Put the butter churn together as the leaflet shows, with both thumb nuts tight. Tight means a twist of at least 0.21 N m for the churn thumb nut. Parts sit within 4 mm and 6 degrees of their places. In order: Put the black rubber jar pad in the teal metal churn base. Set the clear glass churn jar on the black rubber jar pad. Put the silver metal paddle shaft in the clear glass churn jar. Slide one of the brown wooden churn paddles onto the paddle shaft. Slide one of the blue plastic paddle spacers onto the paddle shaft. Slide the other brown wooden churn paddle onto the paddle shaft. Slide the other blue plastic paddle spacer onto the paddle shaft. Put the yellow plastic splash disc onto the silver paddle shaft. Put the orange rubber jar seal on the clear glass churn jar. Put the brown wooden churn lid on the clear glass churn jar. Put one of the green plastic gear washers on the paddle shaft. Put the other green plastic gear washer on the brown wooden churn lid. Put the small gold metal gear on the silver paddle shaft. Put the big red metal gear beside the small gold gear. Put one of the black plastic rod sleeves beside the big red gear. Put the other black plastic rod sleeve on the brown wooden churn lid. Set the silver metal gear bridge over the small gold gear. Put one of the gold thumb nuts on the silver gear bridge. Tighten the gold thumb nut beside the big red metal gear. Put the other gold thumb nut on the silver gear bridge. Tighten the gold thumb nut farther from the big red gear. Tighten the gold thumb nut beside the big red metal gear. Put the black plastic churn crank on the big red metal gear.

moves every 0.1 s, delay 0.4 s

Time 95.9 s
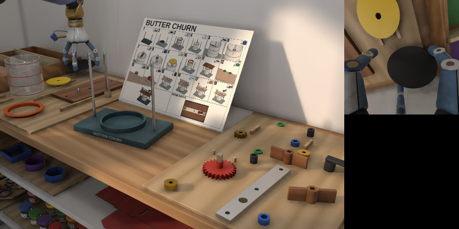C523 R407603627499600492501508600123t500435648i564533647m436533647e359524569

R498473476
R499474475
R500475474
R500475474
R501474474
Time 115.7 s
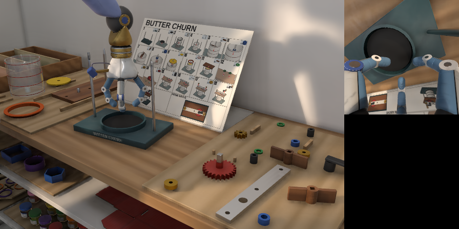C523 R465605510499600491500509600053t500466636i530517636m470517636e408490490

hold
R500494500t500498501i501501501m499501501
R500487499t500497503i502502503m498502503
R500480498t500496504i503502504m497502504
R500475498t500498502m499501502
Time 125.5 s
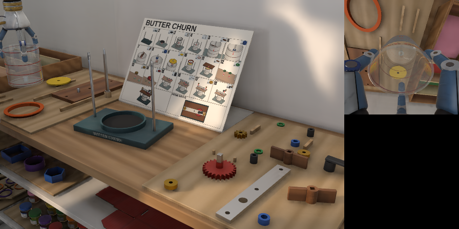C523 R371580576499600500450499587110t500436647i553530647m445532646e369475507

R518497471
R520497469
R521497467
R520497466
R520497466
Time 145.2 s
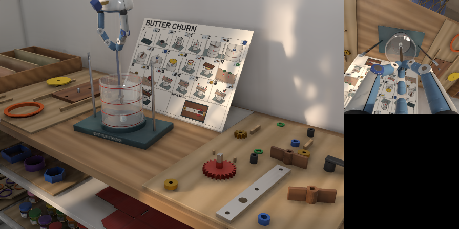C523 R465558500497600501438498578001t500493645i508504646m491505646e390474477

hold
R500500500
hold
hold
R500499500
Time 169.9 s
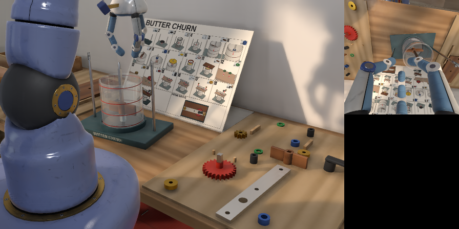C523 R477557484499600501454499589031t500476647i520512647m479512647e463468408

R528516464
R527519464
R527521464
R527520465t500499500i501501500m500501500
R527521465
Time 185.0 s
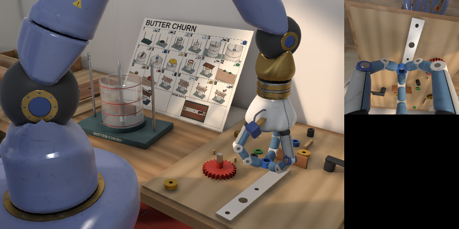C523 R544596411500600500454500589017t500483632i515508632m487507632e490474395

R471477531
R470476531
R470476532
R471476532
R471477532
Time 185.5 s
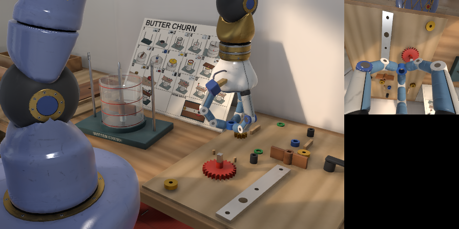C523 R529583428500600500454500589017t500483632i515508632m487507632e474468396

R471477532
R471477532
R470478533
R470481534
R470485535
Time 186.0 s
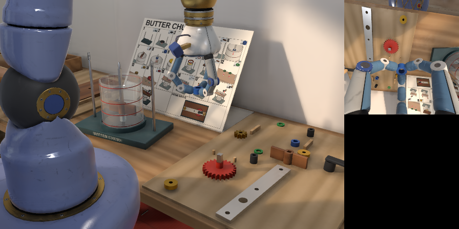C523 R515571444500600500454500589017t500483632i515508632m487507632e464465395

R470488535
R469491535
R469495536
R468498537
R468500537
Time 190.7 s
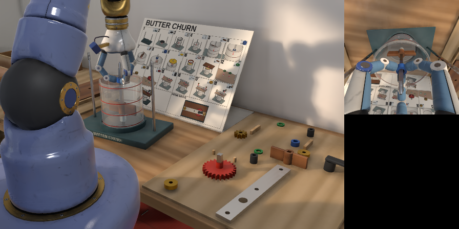C523 R466583501499600500454500589017t500482632i515508632m487507632e466480431

Rt500501500i499499500m501500500
Rt500499500i501500500m499500500
Rt500499500i501501500m499501500
Rt500498500i502501500m498501500
Rt500497500m498502500
Rt500496500i503502500m497502500
Rt500498500m496503500
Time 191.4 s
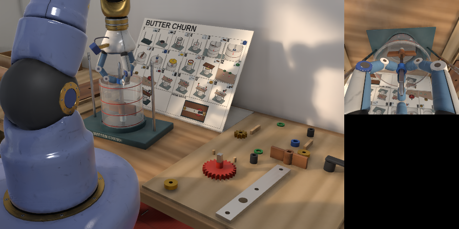C523 R466583501499600500454500589017t500482632i515508632m487507632e466480431

Rt500499500
Ri501501500
hold
Rm499500500
Ri500501500
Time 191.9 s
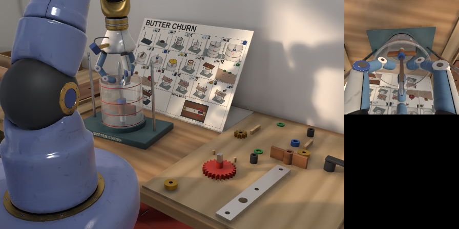C523 R466583501499600500454500589026t500478632i519510632m483510632e466480431

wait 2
R500495500
R500490500
R500485500
R500482500
R500477499
R500473499
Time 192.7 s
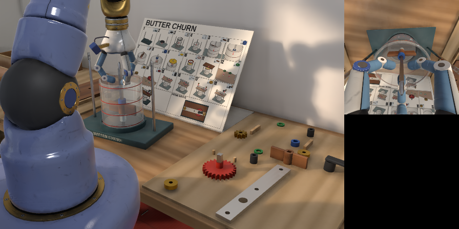C523 R466582501499600500454500589029t500478632i519511632m481511633e466480430

R500473500
R501474501
R501478500
R500482500
R500487500
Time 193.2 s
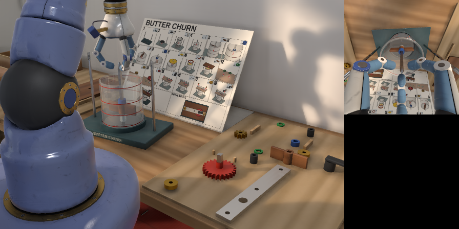C523 R466571500499600500454499589029t500478632i519511632m481511633e465477426

R500490500
hold
hold
hold
hold
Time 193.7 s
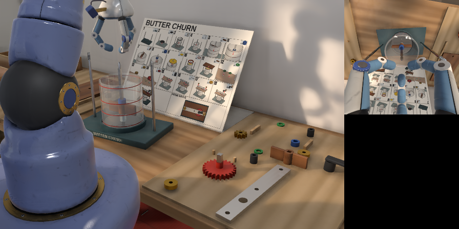C523 R466560501499600500454499589029t500478632i519511632m481511633e464475423

hold
R505499498
R510499495
R516498492
R521498489
R527498486
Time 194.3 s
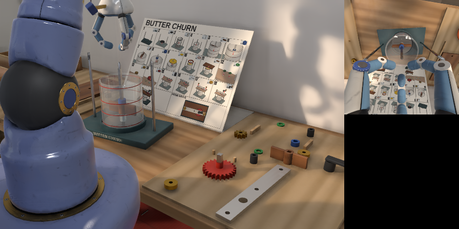C523 R466559501499600500454500589029t500478632i519511632m481511633e464474423

R532497483
R537497481
R540498479
R542501478
R543506478499498500500t500499500i501500500m499501500
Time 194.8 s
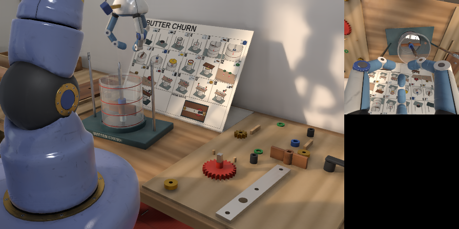C523 R477558494499600500454499589029t500478632i519511632m481511633e466473418

R543510479500493500500
R542514480500488500500t500498500i502501500m498501500
R541518480500486499500
R541522480500486499500t500498500i502501500m498501500
R540524480499486499500
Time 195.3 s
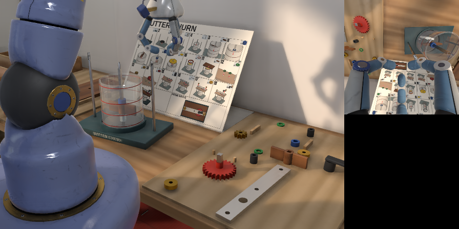C523 R499559482499600500451499587029t500477632i520511632m480511633e470471412

R540524480500486499500t500498500i502501500m498501500
R540524480500486500500
R539524479500486500500t500498500i502501500m498501500
R540524480500486499500t500498500
R540524480500487499500t500498500i502501500m498501500
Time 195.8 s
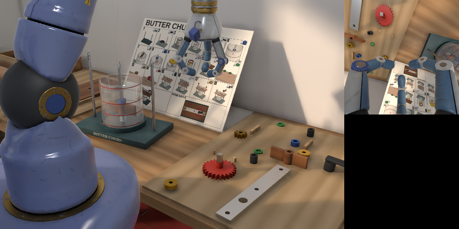C523 R522571471499600500430500571034t500475632i522512632m478513633e479473410

R540524480500487499500t500498500
R540524480500486499500t500498500i502501500m498501500
R538523481500486499500
R537522482501487499500t500498500i502501500
R533520484501489499500i501501500m499501500
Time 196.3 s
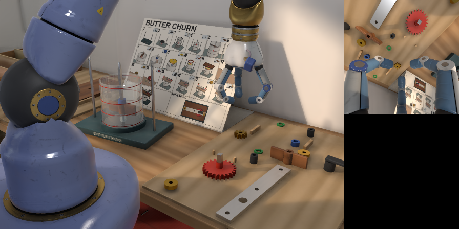C523 R543584460498600499414499551040t500472632i524514633m476514633e493480409

R528517485500490499500i501501500
R520515489500492499500
R513514493500494499500
R508514496
R505514498
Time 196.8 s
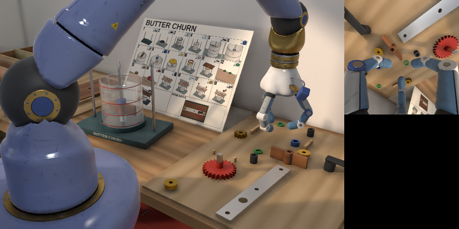C523 R563596450499600499404499528045t500470632i526515633m474515633e508490406

R503515499500500500500
R501516499
R500516499
R500516500
R500514500
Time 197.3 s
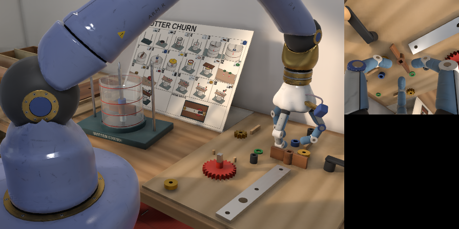C523 R569604447499600499402499521045t500469632i527515633m473515633e514496405

R500511500
R500505500
R500501500
hold
hold
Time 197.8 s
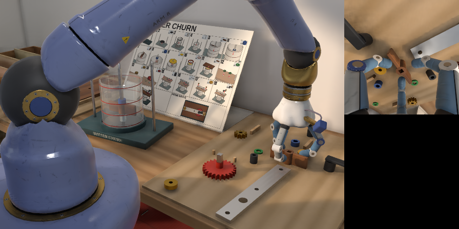C523 R569613447499600499402499521045t500469632i527515633m473515633e517501406

Rt500503500i496497500m505497500
hold
Ri496498500
Rt500505500i495498500m505497500
Rt500505500i495498500m505497500
Ri496497500m505497500
Rt500503501i496497500m505497500
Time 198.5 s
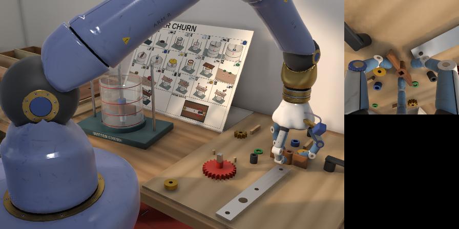C523 R569613447499600499402499521040t500471632i524514633m476514633e517501407

Rt500503500i496497500m505497500
Rt500503500i495498500m505497500
Rt500504500i495498500m505497500
Rt500504500i500500499m500500499
Rt500505500
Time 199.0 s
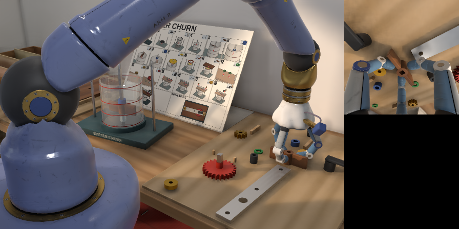C523 R569613447499600499402499521028t500477632i519511633m482510633e517501407

Rt500505500
Rt500505499
R499499500t500500499i497498499m503499499
R499495500t500501498i494496497m506497497
R500489500t500503497i491495495m509496495
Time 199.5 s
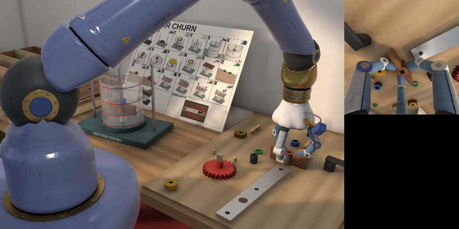C523 R569613447499600499402499521020t500482633i517510633m485508633e517501407

R500483500
R500479500t500504497m507497496
R498475501
R496472503500501500500
R489473506500507500500
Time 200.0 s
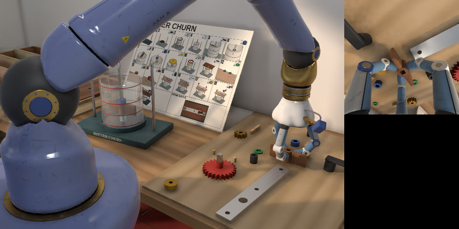C523 R569611447499600499402500521017t500484632i517509633m486507632e516500406

R482476509500513500500
R476478512500516501500
R473479513500517501500
R472480514500518500500
R471480514500518500500
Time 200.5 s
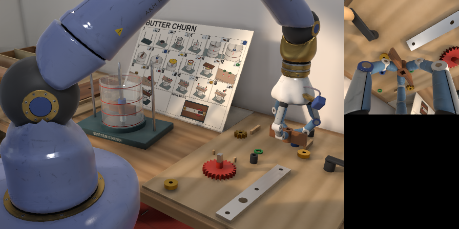C523 R567598448500600500403500526017t500484632i517509632m486507632e511493405

R472479514500517501500
R472479514500517501500
R472480514500518501500
R472480514500518501500
R473480514499517501500
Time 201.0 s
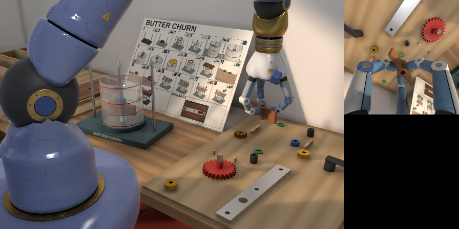C523 R552586455500600500417500555017t500484632i516509632m486507632e499483408

R473480514499517501500
R473480514500518501500
R473480513500518500500
R473480513500517500500m508498496
R473480513500517501500
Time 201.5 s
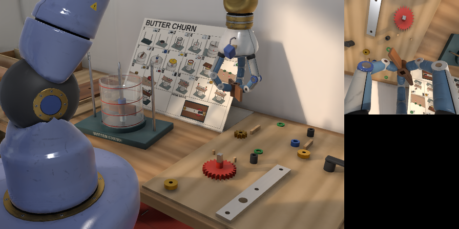C523 R537575463500600500440500580017t500484632i516509632m486507632e487476409

R472480513500518501500
R472481514500518500500
R470482515500518500500
R468485516500516501500
R465488518500511501500
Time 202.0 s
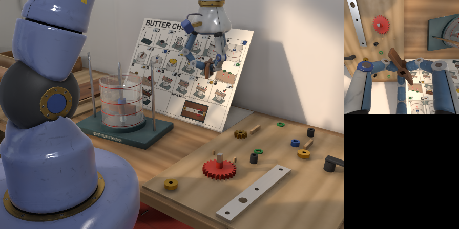C523 R522564470499600500469500595017t500484632i517509632m487507632e477472409

R462492519500506500500
R459495520
R457497521
R456499522
R457499522500500501500
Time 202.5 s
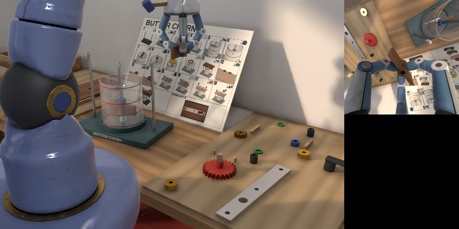C523 R505555479499600500499500600017t500484632i517509632m487507632e470470410

R459499520
R462500519
R468502516
R475504512
R485509507
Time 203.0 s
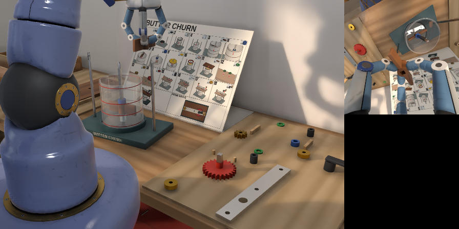C523 R482554491500600500501500600017t500484632i517509632m487507632e465471415

R493513503t500503499m508498495
R498513501
R500510500
R500505500
R500501500
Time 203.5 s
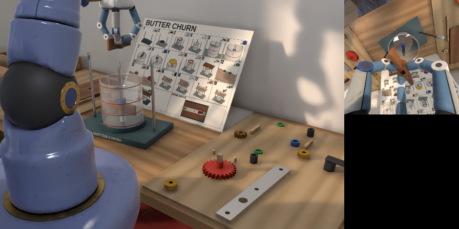C523 R467555499500600500501500600017t500484632i517509632m487507632e462474422

R500500500
hold
hold
hold
R500503500501499499500
